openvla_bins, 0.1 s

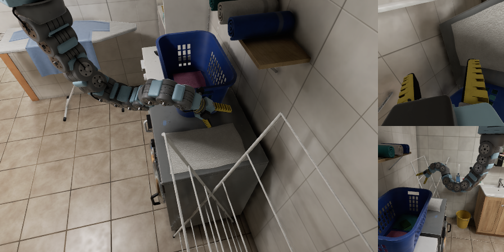R 140 -37 1019, 71 33 62, -68 54 49, 91. Base. Camera 1041, 1 -64 -77

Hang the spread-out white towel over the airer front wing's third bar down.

128 133 134 128 128 128 253 128 128 128
